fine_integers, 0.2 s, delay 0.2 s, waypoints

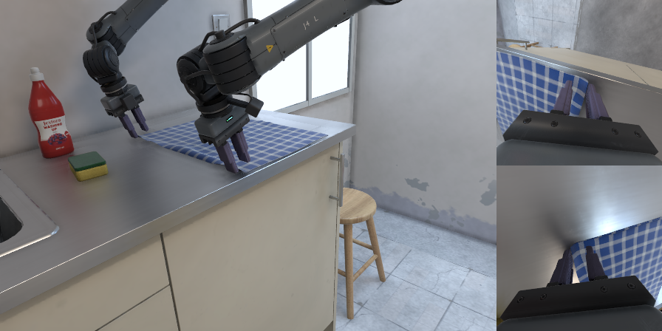R 463 -201 936, -25 -18 -95, -78 -54 31, 28. L 225 138 936, -26 -18 -95, 78 55 -31, 28. Base. Camera 307 815 1203, -14 -91 -38, -98 18 -7
46288,-20099,93627,25289,-13302,-2051,2751,22497,13837,93564,-13685,-26302,4172,2801,0,0,0

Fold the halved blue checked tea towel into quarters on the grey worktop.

47094,-19532,94684,25280,-13308,-2054,2787,23319,14405,94732,-13680,-26307,4166,2799,57,25,0
